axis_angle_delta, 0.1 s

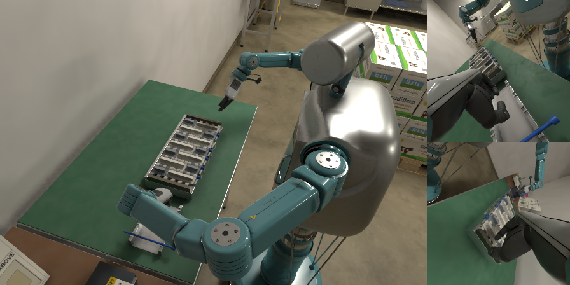R 441 -268 124, 42 0 -91, 0 100 0, 11, tips 16 29 124, 15 65 126, 6 44 74. L 461 300 81, -5 -1 -100, 0 100 -1, 8, tips 18 -31 106, 18 -63 107, 6 -43 74. Base. Camera 210 811 911, 17 -72 -67, -95 -30 8

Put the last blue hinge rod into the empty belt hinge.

right position: 0.0 0.0 0.0; gripper: 1.1; thumb: -0.1 0.0 0.0; index: -0.1 0.0 -0.1; middle: 0.0 0.0 -0.1
left position: 0.7 4.2 -1.5; rotation: 0.21 0.98 0.00 3.0; gripper: 0.7; thumb: 0.0 0.0 0.0; index: 0.0 0.0 0.0; middle: 0.0 0.0 0.0
base: 0.0 0.0 0.0
